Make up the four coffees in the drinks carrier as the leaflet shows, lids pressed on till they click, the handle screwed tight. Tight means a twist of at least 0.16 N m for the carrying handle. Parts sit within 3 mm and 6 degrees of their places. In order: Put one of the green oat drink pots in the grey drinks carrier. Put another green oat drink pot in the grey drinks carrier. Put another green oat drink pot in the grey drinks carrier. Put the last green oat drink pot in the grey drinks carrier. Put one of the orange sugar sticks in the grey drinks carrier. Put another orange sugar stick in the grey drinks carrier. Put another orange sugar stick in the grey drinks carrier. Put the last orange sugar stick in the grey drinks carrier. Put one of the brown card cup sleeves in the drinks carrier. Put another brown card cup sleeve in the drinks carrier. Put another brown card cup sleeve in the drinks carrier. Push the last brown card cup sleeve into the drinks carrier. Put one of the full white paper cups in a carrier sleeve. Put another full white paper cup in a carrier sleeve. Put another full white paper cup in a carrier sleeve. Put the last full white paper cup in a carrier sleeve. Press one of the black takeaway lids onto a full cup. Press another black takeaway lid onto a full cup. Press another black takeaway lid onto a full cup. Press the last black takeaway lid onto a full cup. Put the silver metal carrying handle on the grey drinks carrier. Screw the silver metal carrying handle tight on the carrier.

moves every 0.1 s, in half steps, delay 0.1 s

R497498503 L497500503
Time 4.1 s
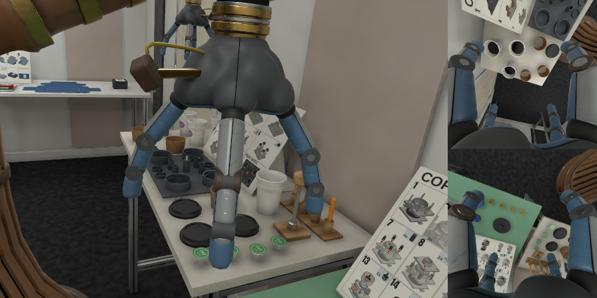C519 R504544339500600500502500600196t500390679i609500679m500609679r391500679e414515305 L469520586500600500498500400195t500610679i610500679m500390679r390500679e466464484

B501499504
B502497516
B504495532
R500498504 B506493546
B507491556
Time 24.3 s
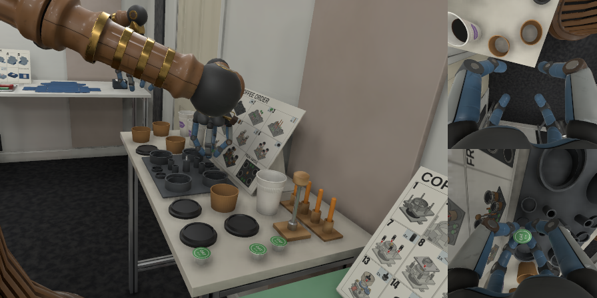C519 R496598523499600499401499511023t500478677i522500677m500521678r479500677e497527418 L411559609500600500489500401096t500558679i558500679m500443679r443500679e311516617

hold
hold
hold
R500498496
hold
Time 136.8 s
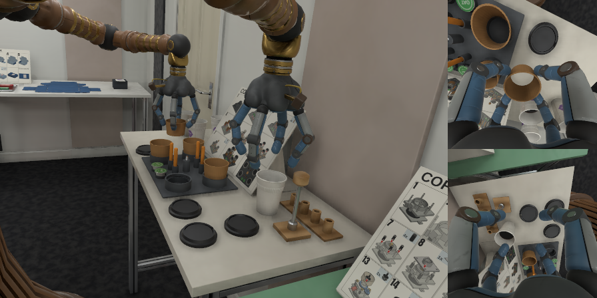C519 R530561426501600500413501549101t500440679i560500678m500560679r440500678e480479333 L461580554500600500400500502075t500547679i547500679m500453679r453500679e378511617

L513446417498508501500
L513458408498506501500
L513472404500506500500
L512482402500508500500e584492453
L512488400498508501500r501500499e581492450
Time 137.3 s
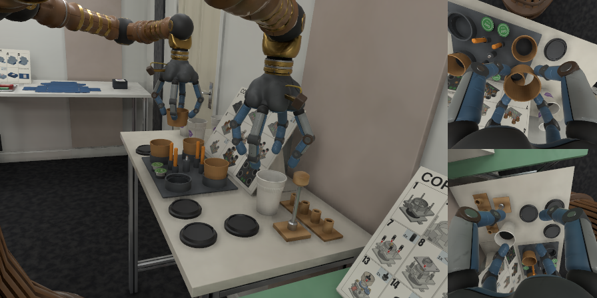C519 R530561426501600500413501549101t500440679i560500678m500560679r440500678e480479333 L466566531500600500400500508075t500547679i547500679m500453679r453500679e398504610

L512492400498506501500e578500445
L512498402500506500500e577502438
L512502402499508498500e572504436
L512508402499508498500e570506431
L513518404497506499500e562514430
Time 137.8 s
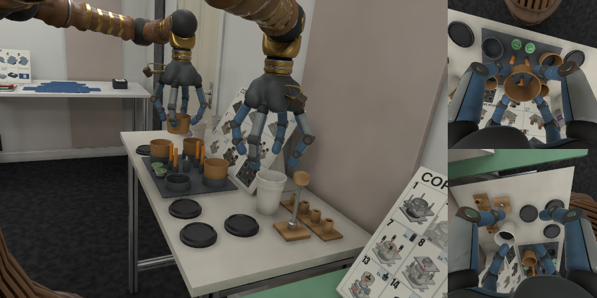C519 R530561425501600500413501549101t500440679i560500678m500560679r440500678e480479333 L470565503500600501401500515075t500547679i547500679m500453679r453500678e420503594

L511532409497506499500e554520431
L509548419499506498500
L508566435499508498500
L503576454497508499500
L501572478e503538479
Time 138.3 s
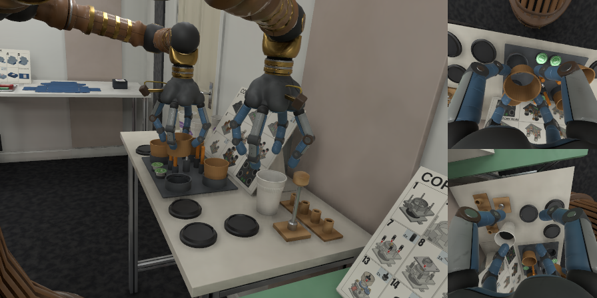C519 R530561425501600500413501549101t500440679i560500678m500560679r440500678e480479333 L474576479499600501402499521075t500547679i547500679m500453679r453500678e435509575

L498556495499502498500
L496530502r500500501
L496508502
hold
hold
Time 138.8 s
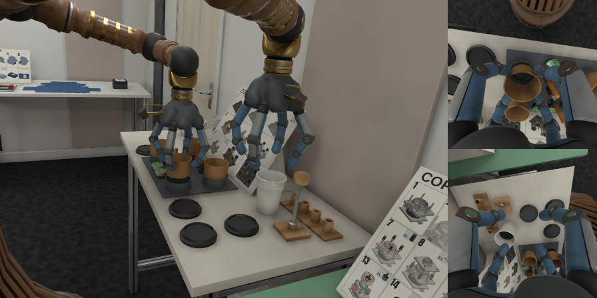C519 R530561426501600500413501549101t500440679i560500678m500560679r440500678e480479333 L475588476500600500403500523075t500547679i547500679m500453679r453500679e435515572

L499506503
L501512502499502498500r500500499
L501514502
L498514501
L496514502
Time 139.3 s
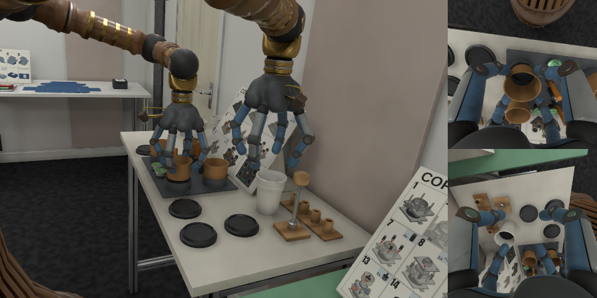C519 R530561425501600500413500549101t500440679i560500678m500560679r440500678e480479333 L475591476500600500403500524075t500547679i547500679m500453679r453500679e435517572

L496512502
L498508501
L498504501
hold
L496500502
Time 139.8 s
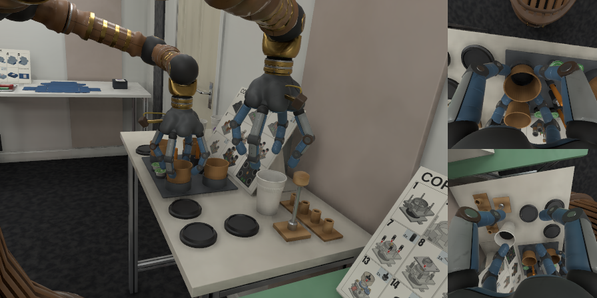C519 R530561425501600500413500549101t500440679i560500678m500560679r440500678e480479333 L475594476500600500403500524075t500547679i547500679m500453679r453500679e434519572

hold
hold
Lt500503500i503500500m500497500r497500500
L498500501t500509500i508500500m500492500r492500500
Li508500500r492500500
L496502500
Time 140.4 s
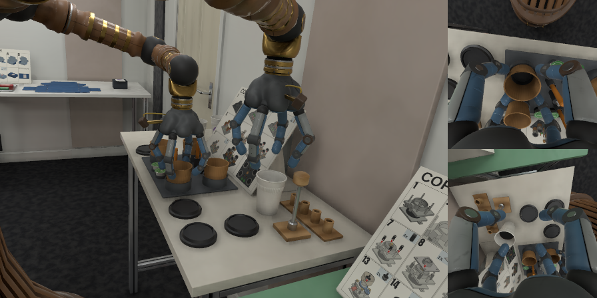C519 R530561425501600500413501549101t500440679i560500678m500560679r440500678e480479333 L475594476500600500403500524085t500553679i552500679m500448679r448500679e434519572

hold
Lm500499500
L498498501
hold
L498492501t500503500i503500500m500497500r497500500
L497466503t500505500i505500500m500495500r495500500
L498438510e504468509
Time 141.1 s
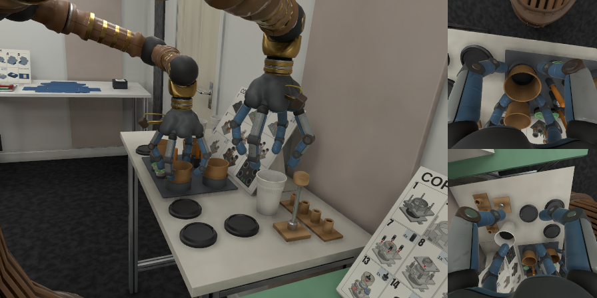C519 R530561425501600500413500549101t500440679i560500678m500560679r440500678e480479333 L475594476500600500403500524093t500556679i556500679m500444679r444500679e434519572

L500428539500496500500m500497500e492458530
L499436571500494500500e472464555
L502454596498492501500e455476569
L503472607499492503500e447484571
L504480610501494502500e444488565
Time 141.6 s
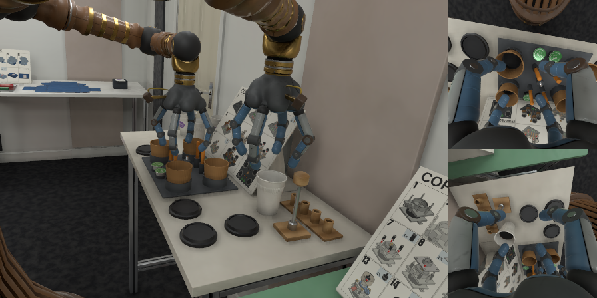C519 R530561425501600500413500549101t500440679i560500678m500560679r440500678e480479333 L476578490501600499402501520101t500561679i560500679m500440679r440500679e428510584

L505486608503494501500e442490562
L503488607502492499500e443486554
L503486607500492500500e439486554
L503486608501492502500e441488549
L504486610503492501500e443488544
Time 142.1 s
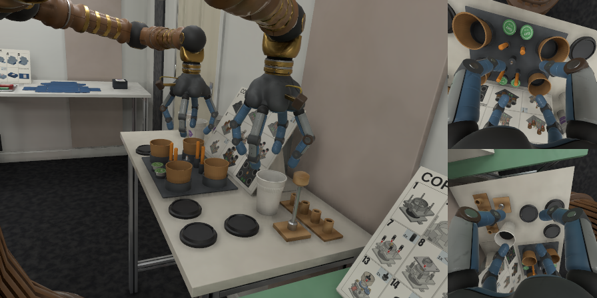C519 R530561425501600500413500549101t500440679i560500678m500560679r440500678e480479333 L477574520500600499401501514101t500561679i560500679m500440679r440500679e410506601

L504486610502492499500e445488538
L503486608500492500500e447490533
L503486608500492500500e450490530
L503488608502494499500e454488525
L502490609502494499500e459490521
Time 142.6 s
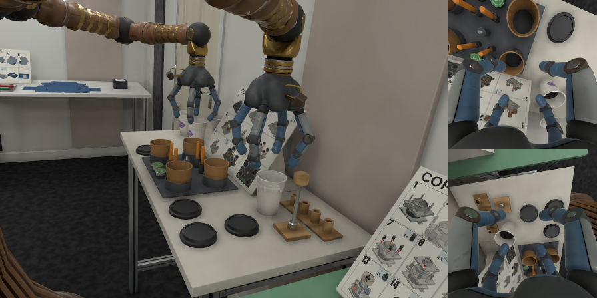C519 R530561426501600500413501549101t500440679i560500678m500560679r440500678e480479333 L479571550500600499400500506101t500561679i560500679m500440679r440500679e394503612

L503490608502492499500e462492517
L503502607500492500500e469494514
L502516600500492500500
L501534570502494499500
L501546535502496499500
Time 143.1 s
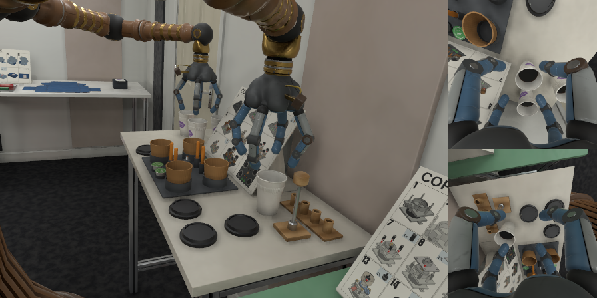C519 R530561426501600500413501549101t500440679i560500678m500560679r440500678e480479333 L480571580500600499400500499101t500561679i560500679m500440679r440500679e382502618

L499532512
L498510501
hold
hold
hold
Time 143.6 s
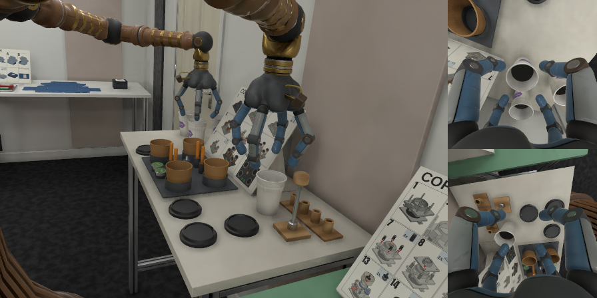C519 R530561426501600500413501549101t500440679i560500678m500560679r440500678e480479333 L480578585500600499400500498101t500561679i560500679m500440679r440500679e380506618

hold
L497510499502500499500
L497520497
L497530497
L496534500e508512494
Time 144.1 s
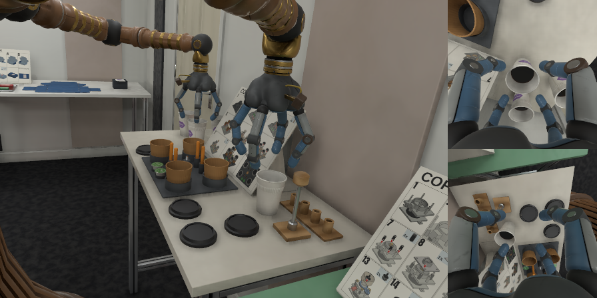C519 R530561426501600500413501549101t500440679i560500678m500560679r440500678e480479333 L480581584500600500400500498101t500561679i560500679m500440679r440500679e380507617

L496530500
L497520499
L497512499
hold
hold
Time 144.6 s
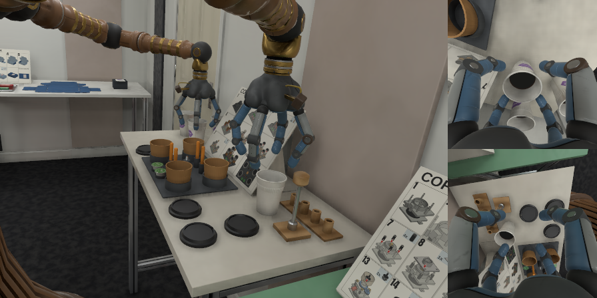C519 R530561426501600500413501549101t500440679i560500678m500560679r440500678e480479333 L480587584500600500400500498101t500561679i560500679m500440679r440500679e380510617

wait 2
Lt500497500i497500500m500502500r502500500
Lt500491500i491500500m500508500r508500500
Lt500488500i487500500m500512500r512500500
Lt500488500i487500500m500512500r512500500
Lt500488500i487500500m500512500r512500500
Lt500489500i493500500m500512500r512500500
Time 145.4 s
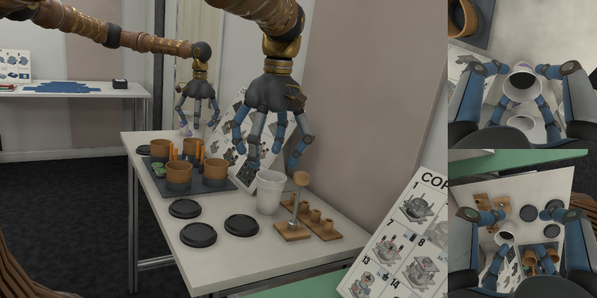C519 R530561426501600500413501549101t500440679i560500678m500560679r440500678e480479333 L480587584500600500400500498079t500548679i548500679m500450679r450500679e380510617

Lt500499499i498500499m500501499r501500499
Lt500497498i493500497m500506497r506500497
Lt500493496i487500495m499512495r511500495
Lt500490496i485500494m500514495r515500495
L497494499t500491497i486499495r514500496
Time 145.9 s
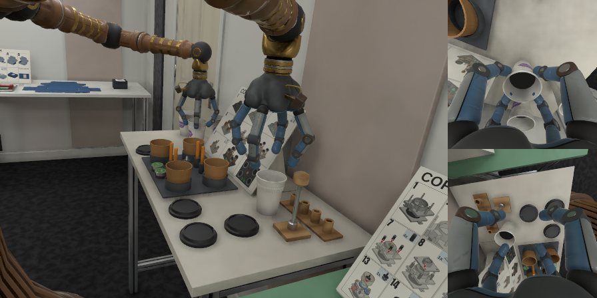C519 R530561426501600500413501549101t500440679i560500678m500560679r440500678e480479333 L480587584500600500400500498071t500544679i544500679m500453679r453500678e380510617

L497478499
L497462497
L498444481501504502500m499513496r512500496
L498432461501508502500
L499432439500512500500e531464495
